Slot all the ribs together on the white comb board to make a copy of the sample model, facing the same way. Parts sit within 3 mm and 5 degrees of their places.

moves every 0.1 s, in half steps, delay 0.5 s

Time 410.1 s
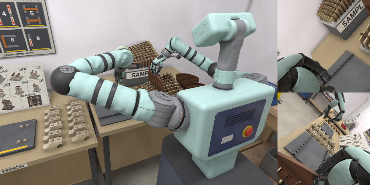C531 R529609497494600498406494468002t513531605i519544606m503546605e616597489 L477606457500600501540501408012t513473605i518449605m503448605e446560371

hold
R502498499
R502500499
R503502498
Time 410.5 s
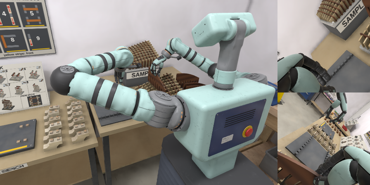C531 R529610497494600498406493466002t513531605i519544606m503546605e616598489 L477606457500600501540501408012t513473605i518449605m503448605e446560371

R502500496500502500500
R502500496
R501504497
R502506499
R502506499
R503506498
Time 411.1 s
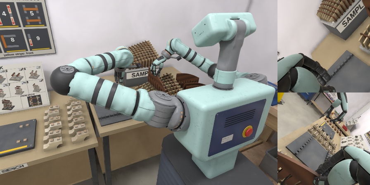C531 R529611497494600498406493466002t513531605i519544606m503546605e616599489 L477606457500600501540501408012t513473605i518449605m503448605e446560371

R503506498
R503506498
R503504498
R502504499
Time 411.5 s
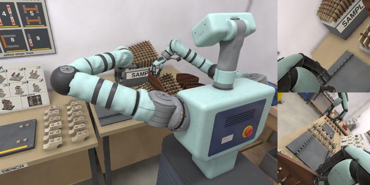C531 R529613497494600498406493467002t513531605i519544606m503546605e617600489 L477606457500600501540501408012t513473605i518449605m503448605e446560371

R502506499
R502508496
R502506496
R502506499
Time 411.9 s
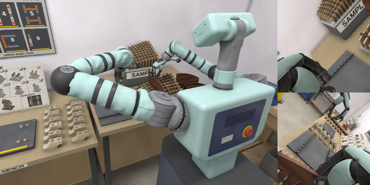C531 R529615497494600498406493467002t513531605i519544606m503546605e617601489 L477606457500600501540501408012t513473605i518449605m503448605e446560371

R502506499
R502506499
R503506498
R503506498
